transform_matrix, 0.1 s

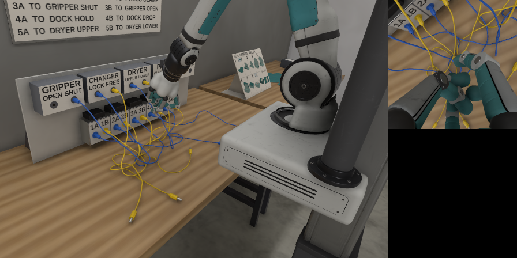R 559 11 215, 50 -2 -86, -86 -4 -50, 32, tips 0 28 99, 16 -5 147, 16 22 108, -10 13 147, 15 4 119. Base. Camera -81 675 593, 51 -74 -45, -80 -60 9
matrix: 0.027 -0.864 0.503 0.559 -0.999 -0.041 -0.017 0.011 0.035 -0.502 -0.864 0.215; gripper: 0.032; thumb: 0.000 0.028 0.099; index: 0.016 -0.005 0.147; middle: 0.016 0.022 0.108; ring: -0.010 0.013 0.147; little: 0.015 0.004 0.119
base: 0.000 0.000 0.000

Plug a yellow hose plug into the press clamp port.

matrix: 0.291 -0.846 0.447 0.528 -0.957 -0.263 0.125 0.053 0.012 -0.464 -0.886 0.192; gripper: 0.031; thumb: 0.000 0.028 0.100; little: 0.016 0.006 0.117
